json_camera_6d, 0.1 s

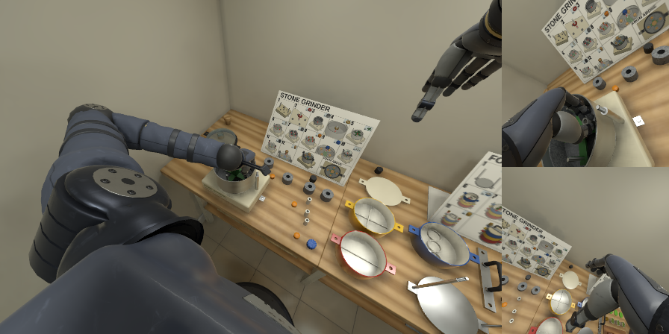R 319 -123 342, 0 62 78, 64 -60 48, 96, tips 15 -12 123, 21 106 124, 4 106 125, -13 107 122, -28 104 102. L -16 19 711, -5 59 80, -37 74 -57, 5, tips 15 -37 124, 24 -54 125, 6 -60 125, -10 -43 56, -22 -42 51. Base. Head 40 52. Camera 709, 0 -62 -78
{"right": {"position": [0.319, -0.123, 0.342], "rotation": [-0.766, -0.504, 0.400, 0.643, -0.600, 0.476], "gripper": 0.096, "thumb": [0.015, -0.012, 0.123], "index": [0.021, 0.106, 0.124], "middle": [0.004, 0.106, 0.125], "ring": [-0.013, 0.107, 0.122], "little": [-0.028, 0.104, 0.102]}, "left": {"position": [-0.016, 0.019, 0.711], "rotation": [0.927, 0.324, -0.188, -0.371, 0.736, -0.566], "gripper": 0.005, "thumb": [0.015, -0.037, 0.124], "index": [0.024, -0.054, 0.125], "middle": [0.006, -0.060, 0.125], "ring": [-0.010, -0.043, 0.056], "little": [-0.022, -0.042, 0.051]}, "base": [0.000, 0.000, 0.000], "head": [0.698, 0.900]}

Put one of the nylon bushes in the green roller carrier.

{"right": {"position": [0.319, -0.123, 0.342], "rotation": [-0.766, -0.504, 0.400, 0.643, -0.601, 0.475], "gripper": 0.096, "thumb": [0.015, -0.012, 0.123], "index": [0.021, 0.106, 0.124], "middle": [0.004, 0.106, 0.125], "ring": [-0.013, 0.107, 0.122], "little": [-0.028, 0.104, 0.102]}, "left": {"position": [-0.016, 0.022, 0.716], "rotation": [0.927, 0.324, -0.188, -0.371, 0.736, -0.566], "gripper": 0.000, "thumb": [0.015, -0.046, 0.121], "index": [0.024, -0.052, 0.124], "middle": [0.006, -0.052, 0.122], "ring": [-0.011, -0.042, 0.056], "little": [-0.021, -0.042, 0.051]}, "base": [0.000, 0.000, 0.000], "head": [0.697, 0.900]}
